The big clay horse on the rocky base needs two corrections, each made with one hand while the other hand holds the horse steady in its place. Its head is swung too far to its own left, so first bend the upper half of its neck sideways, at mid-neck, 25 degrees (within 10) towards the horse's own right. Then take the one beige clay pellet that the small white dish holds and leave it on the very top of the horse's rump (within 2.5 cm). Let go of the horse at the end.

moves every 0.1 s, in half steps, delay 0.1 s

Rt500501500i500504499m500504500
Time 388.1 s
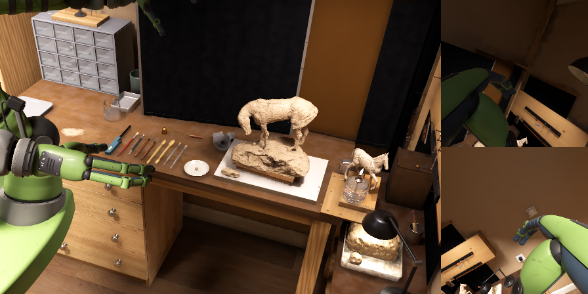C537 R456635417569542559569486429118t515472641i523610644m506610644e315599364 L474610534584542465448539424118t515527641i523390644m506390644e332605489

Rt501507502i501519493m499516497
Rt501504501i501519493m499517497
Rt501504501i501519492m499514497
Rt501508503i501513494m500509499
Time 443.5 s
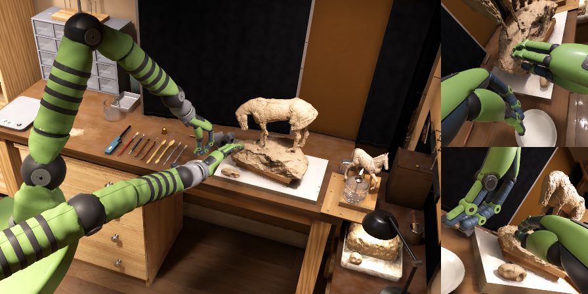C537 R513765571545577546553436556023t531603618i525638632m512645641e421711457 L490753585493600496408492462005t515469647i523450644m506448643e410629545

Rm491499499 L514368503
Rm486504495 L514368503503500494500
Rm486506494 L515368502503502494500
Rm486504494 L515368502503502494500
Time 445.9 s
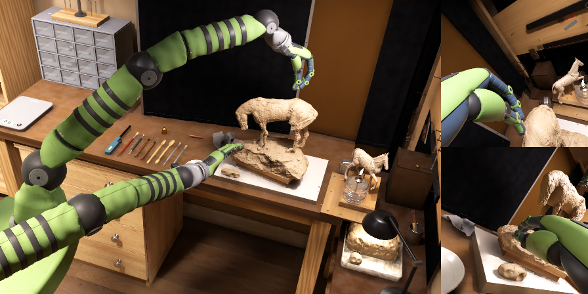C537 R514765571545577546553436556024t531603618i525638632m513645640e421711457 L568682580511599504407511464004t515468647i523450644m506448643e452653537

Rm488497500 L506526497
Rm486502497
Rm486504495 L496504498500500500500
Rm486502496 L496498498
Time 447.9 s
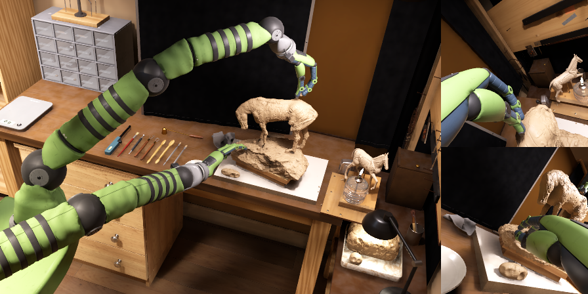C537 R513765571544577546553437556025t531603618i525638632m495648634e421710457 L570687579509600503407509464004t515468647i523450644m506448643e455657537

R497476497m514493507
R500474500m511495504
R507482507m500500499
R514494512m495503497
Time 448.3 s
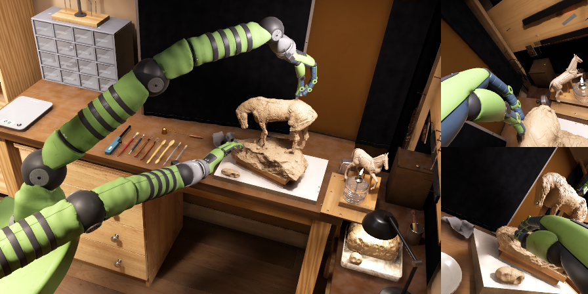C537 R513762570544578545554437556021t531603618i525638632m511641643e420708457 L570687579509600503407509464004t515468647i523450644m506448643e455657537

R521508505499504501500
R512502510500502500500m497503498
R495498515501498499500m497500499e473584530
R485500513m495497501e484564515
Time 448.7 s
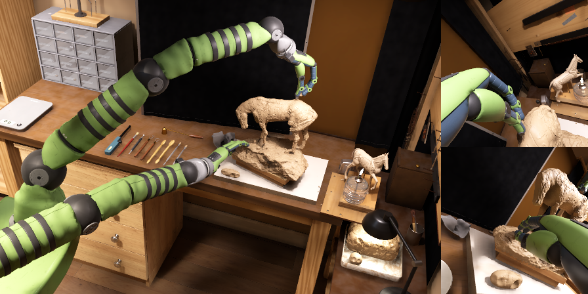C537 R517762572544578544555438556024t531603618i525638632m508646638e416718463 L570687579509600503407509464004t515468647i523450644m506448643e455657537

R487504506m495496501e491536505 Le504508504
R492506500m497496502
R494508497m500496502
Rm504494504
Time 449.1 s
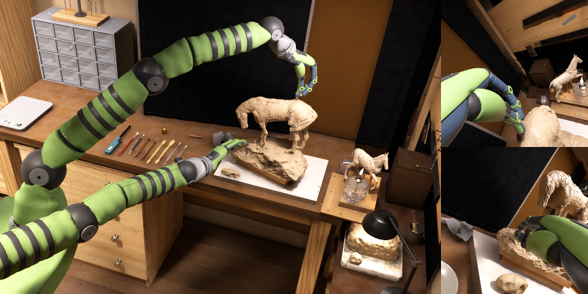C537 R516763575544578546554437556024t531603618i525638632m502645638e413727465 L570687579509600503407509464004t515468647i523450644m506448643e455657537

R501506489499502501500m507493505e503484497
R499506487m509492506e510458493 Le506506503
R495504486e519444488
R489502488m501490505
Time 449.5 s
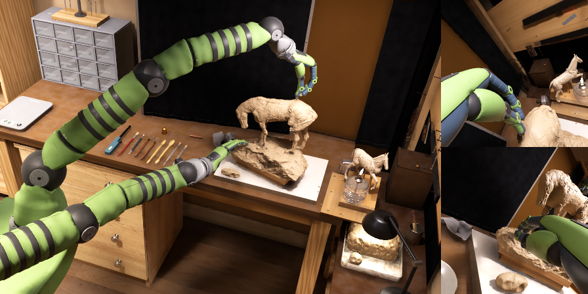C537 R517763574545577546554436555024t531603618i525638632m510646639e414726465 L570687579509600503407509464004t515468647i523450644m506448643e455658537

R486502488m493489505
R488502487m487492503
R491504484m487494501
R495504483m487495500
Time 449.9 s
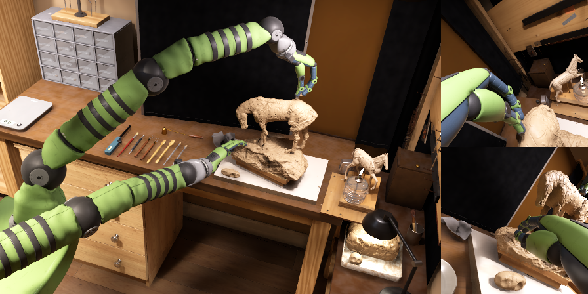C537 R516763573545577546553436555023t531603618i525638632m508643640e417717462 L570687579509600503407509464004t515468647i523450644m506448643e455657537

R497504481m489496500
R497504481498500504500m492498501
Rm500499503
R496504487m509499504
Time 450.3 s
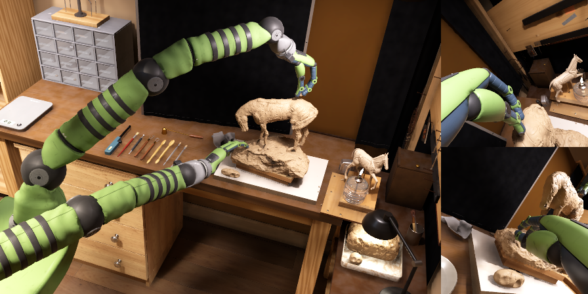C537 R516763572545577546553436556023t531603618i525638632m497643638e420714459 L570687579509600503407509464004t515468647i523450644m506448643e455657537

Rm514497505
Rm514493505
Rm512489505
Rm505492503
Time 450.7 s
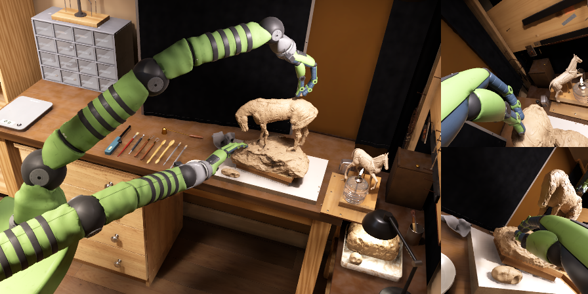C537 R516763570544577546553436556024t531603618i525638632m510647639e420713458 L571687579509600503407509464004t515468647i523450644m506448643e455657537

Rm496497500
Rm486501498
Rm486502496 L496502498
Rm486500497 L496508498
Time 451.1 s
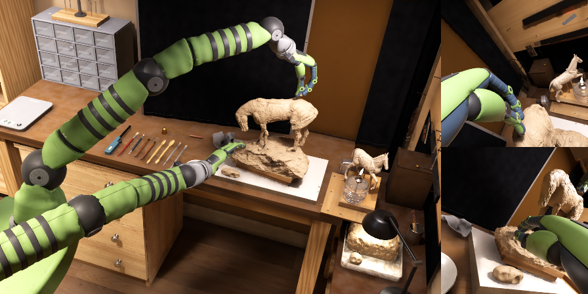C537 R515764571544577546554437556023t531603618i526638632m511645639e420712458 L570687579509600503407509464004t515468647i523450644m506448643e455657537

Rm488497499 L496512498
Rm493494504 L496512498
Rm501493508 L497508500
Rm511494507 L499506499
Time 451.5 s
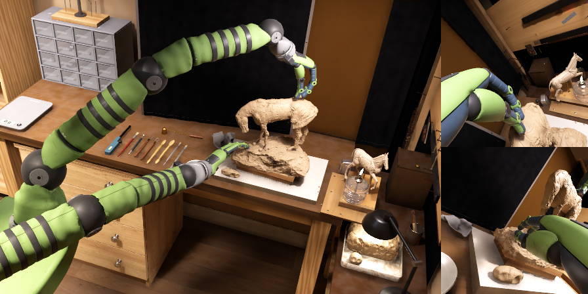C537 R516763570544577545553437556024t531603618i525638632m496646635e420712458 L570689579509600503407509464004t515468647i523450644m506448643e454656537

Rm514493507 L499504499
Rm514490507 L496504498
Rm512488506 L496502498
Rm505490503
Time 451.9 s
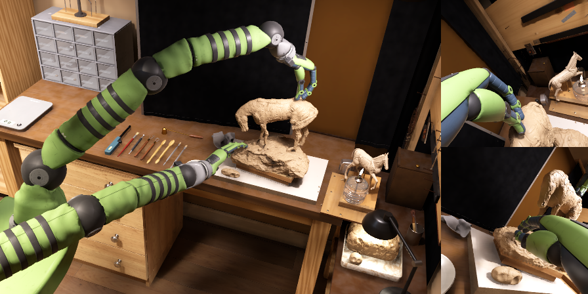C537 R516763570544577546553436556024t531603618i525638632m510646640e420712458 L571691579509600503407509464004t515468647i523450644m506448643e454655537

Rm495499499
Rm486504495
Rm486506494
Rm486504494
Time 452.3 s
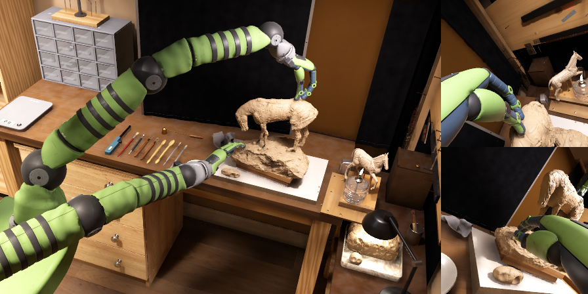C537 R515763571544577546553437556023t531603618i526638632m511644639e420712458 L570691579509600503407509464004t515468647i523450644m506448643e453655537

Rm488500498
Rm494495504
Rm504494508
Rm514494508 L496496496
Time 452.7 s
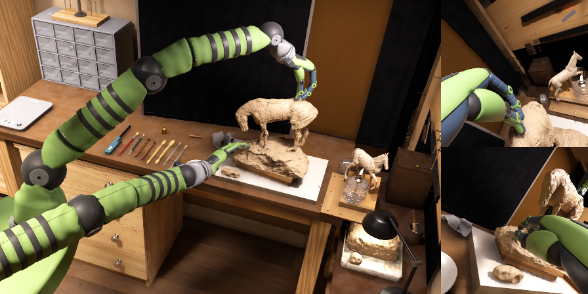C537 R516764570544578545554437556025t531603618i525638632m495648634e420712458 L571691579509600503407509464004t515468647i523450644m506448643e453655537

Rm514493507
Rm513488507
Rm509485506
Rm503491503
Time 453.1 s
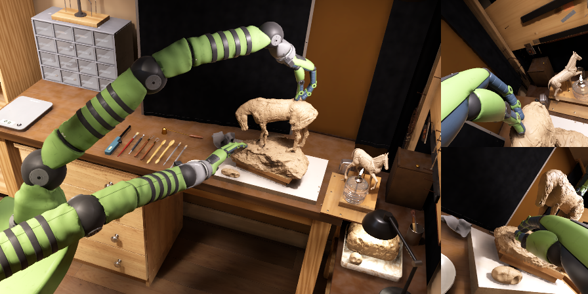C537 R516763570544577546554437556024t531603618i525638632m511645640e420712458 L570691579509600503407509464004t515468647i523450644m506448643e453655537

Rm493498499
Rm486503496
Rm486504495 L496498498
Rm486504495 L496500498
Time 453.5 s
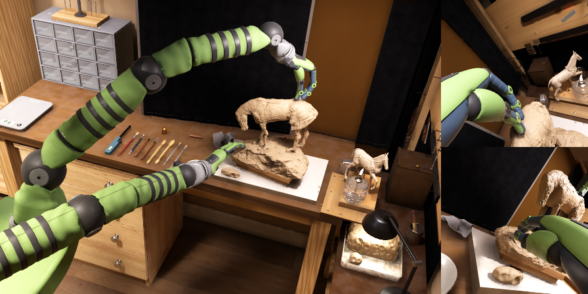C537 R515763571544577546553437556022t531603618i526638632m510643639e420712458 L570691579509600503407509464004t515468647i523450644m506448643e453655537

Rm488502498
Rm495499503
Rm506494507
Rm514494507
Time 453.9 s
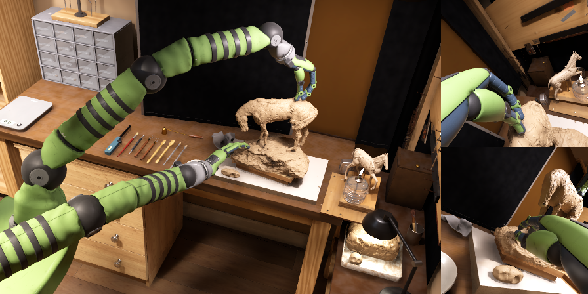C537 R516764570544578545554437556025t531603618i525638632m495649634e420712458 L570691579509600503407509464004t515468647i523450644m506448643e453655537

Rm514491508
Rm513487508
Rm509485507
Rm502492503
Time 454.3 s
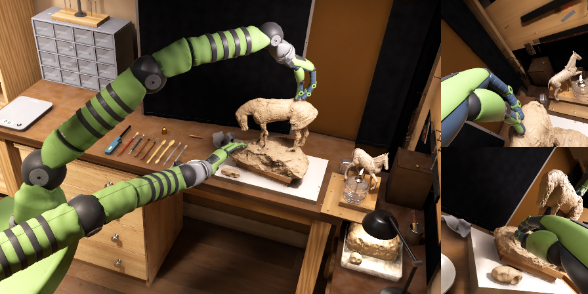C537 R516763570544577546554437556023t531603618i525638632m511645641e420712458 L570691579509600503407509464004t515468647i523450644m506448643e453655537

Rm492501498 L496498501
Rm486506494
Rm486507493
Rm486505493
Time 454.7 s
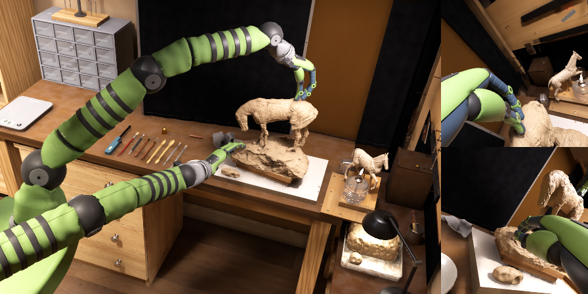C537 R515763571544577546553437556023t531603618i526638632m509645639e420712458 L570691579509600503407509464004t515468647i523450644m506448643e453655537

Rm490500498
Rm498494504
Rm508492508
Rm514494508
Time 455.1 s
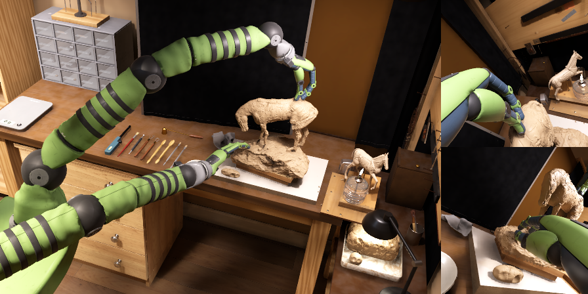C537 R516764570544578545554437556025t531603618i525638632m495649634e420712458 L570691579509600503407509464004t515468647i523450644m506448643e453655537

Rm514493507
Rm513490507 L497500500
Rm508488506
Rm500490504
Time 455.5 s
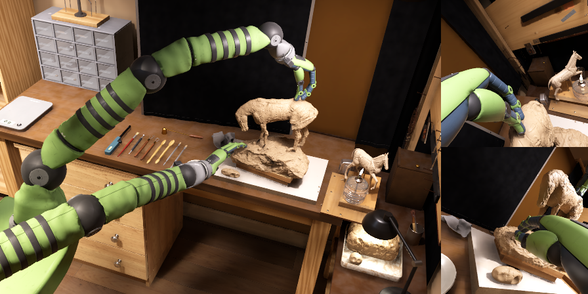C537 R516763570544577546554437556023t531603618i525638632m512644640e420712458 L570691579509600503407509464004t515469647i523450644m506448643e453655537

Rm491498500
Rm486503496
Rm486506494
Rm486505493
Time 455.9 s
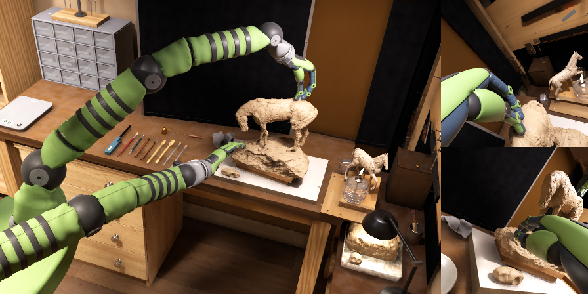C537 R515763571544577546553437556023t531603618i525638632m509643640e420712458 L570691580509600503407509464004t515468647i523450644m506448643e453655537

Rm490501497
Rm498497502
Rm509492508 Lt500499500i500501500m500501500
Rm514494508 Lt500501500i500499500m500499500
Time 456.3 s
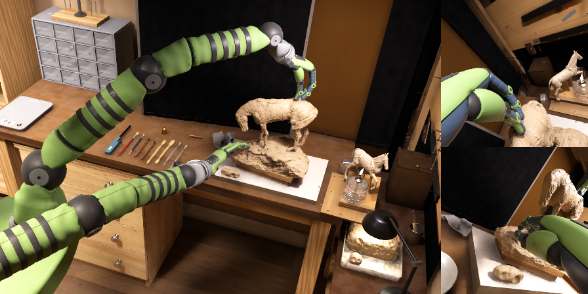C537 R515764570544578545554437556025t531603618i525638632m495648634e420712458 L570691580509600503407509464004t515468647i523450644m506448643e453655537

Rm514493507 Lt500502500i500498500m500498500
Rm513490507 Lt500503500i500497500m500497500
Rm508488506 Lt500503500i500496500m500496500
Rm499490504 Lt500508500i500491500m500493500
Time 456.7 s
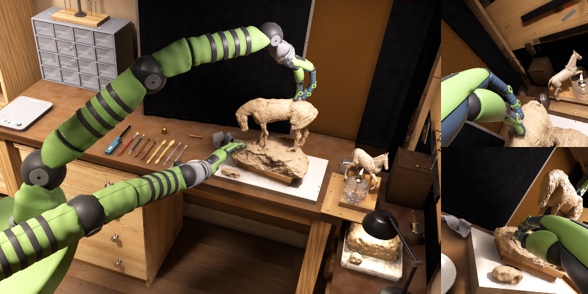C537 R516763570544577546554437556023t531603618i525638632m513644640e420712458 L570691579509600503407509464008t515470647i523448644m506447643e453655537

Rm489498500 Lt500510500m500494500
Rm486503496 Lt500510500i500495500m500496501
Rm486506494 Lt500503500
Rm486505494 Lt500499500
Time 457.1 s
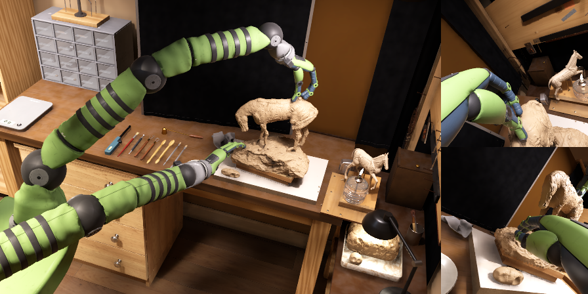C537 R515763571544577546553437556023t531603618i525638632m508644640e420712458 L570692580509600503407509464025t515480647i523440644m506440643e453655537

Rm490501497
Rm498496502
Rm510491508 Lt500499500
Rm514493508
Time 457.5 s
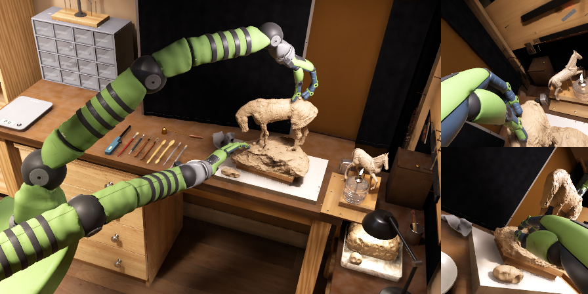C537 R516764570544578545554437556025t531603618i525638632m495648634e420712458 L570692580509600503407509464025t515479647i523440644m506439644e453655537

Rm514493507
Rm513490507
Rm508489506
Rm499490504
